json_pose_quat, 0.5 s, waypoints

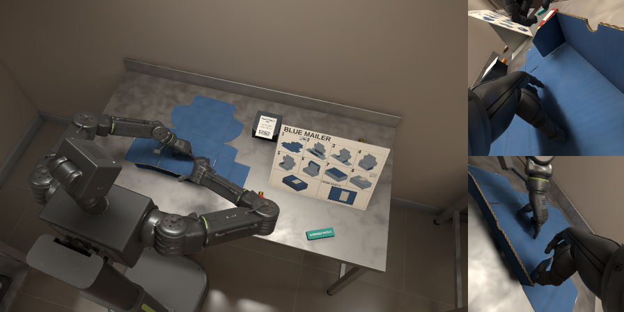R 439 -96 93, 3 2 -100, 89 46 4, 13, tips 14 19 91, 15 53 92, 5 37 55, -8 35 49, -18 35 44. L 514 19 10, 1 -1 -100, -19 98 -1, 63, tips 11 13 102, 13 -89 104, 5 -36 62, -9 -33 56, -18 -33 50. Base. Camera -162 -494 1444, 46 19 -87, 37 -93 0
{"right": {"position": [0.439, -0.096, 0.093], "rotation": [0.008, 0.519, 0.854, 0.016], "gripper": 0.013, "thumb": [0.014, 0.019, 0.091], "index": [0.015, 0.053, 0.092], "middle": [0.005, 0.037, 0.055], "ring": [-0.008, 0.035, 0.049], "little": [-0.018, 0.035, 0.044]}, "left": {"position": [0.514, 0.019, 0.010], "rotation": [0.003, -0.093, 0.996, -0.004], "gripper": 0.063, "thumb": [0.011, 0.013, 0.102], "index": [0.013, -0.089, 0.104], "middle": [0.005, -0.036, 0.062], "ring": [-0.009, -0.033, 0.056], "little": [-0.018, -0.033, 0.050]}, "base": [0.000, 0.000, 0.000]}

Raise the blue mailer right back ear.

{"right": {"position": [0.534, -0.141, 0.082], "rotation": [-0.006, 0.352, 0.935, 0.033], "gripper": 0.026, "thumb": [0.014, 0.013, 0.091], "index": [0.013, 0.066, 0.092], "middle": [0.005, 0.037, 0.061], "ring": [-0.008, 0.034, 0.054], "little": [-0.018, 0.033, 0.047]}, "left": {"position": [0.512, 0.020, -0.004], "rotation": [0.000, -0.094, 0.996, -0.004], "gripper": 0.048, "thumb": [0.017, 0.004, 0.104], "index": [0.014, -0.075, 0.107], "ring": [-0.009, -0.034, 0.056], "little": [-0.018, -0.033, 0.051]}}
